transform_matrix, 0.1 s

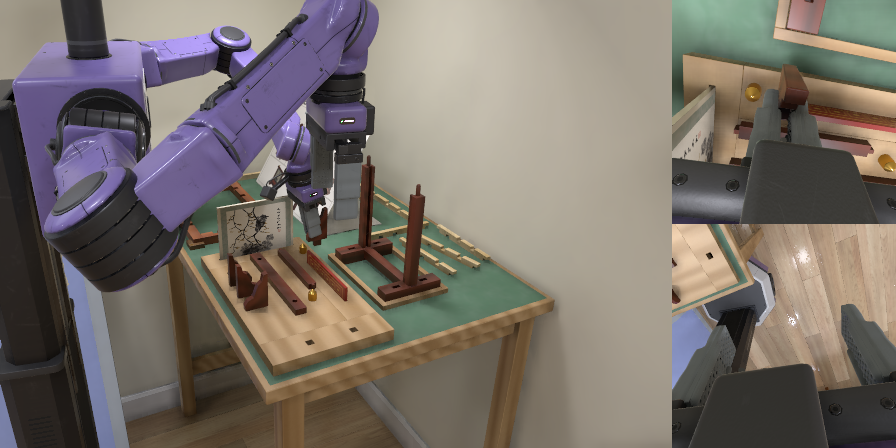R 349 -382 363, 0 0 -100, 0 -100 0, 94. L 453 106 72, 20 4 -98, 19 -98 0, 11. Base. Camera 141 -1060 653, 27 86 -43, 96 -29 3
right matrix: 1.000 0.001 0.001 0.349 0.001 -1.000 0.001 -0.382 0.001 -0.001 -1.000 0.363; gripper: 0.094
left matrix: 0.961 0.194 0.197 0.453 0.190 -0.981 0.040 0.106 0.201 -0.001 -0.980 0.072; gripper: 0.011
base: 0.000 0.000 0.000

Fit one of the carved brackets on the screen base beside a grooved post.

right matrix: 1.000 0.001 0.001 0.349 0.001 -1.000 0.001 -0.383 0.001 -0.001 -1.000 0.363
left matrix: 0.960 0.193 0.204 0.507 0.189 -0.981 0.039 0.110 0.208 0.002 -0.978 0.064; gripper: 0.000
